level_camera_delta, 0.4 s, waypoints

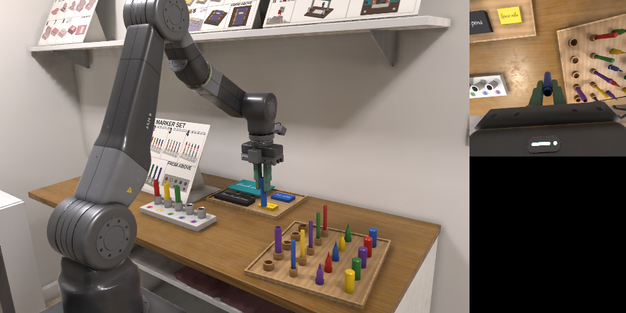R 64 374 1022, 0 100 0, 78 0 -62, 17. Base. Camera 529, -1 27 96, 100 4 0

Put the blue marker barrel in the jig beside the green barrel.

R355498579500500501494 B500500500
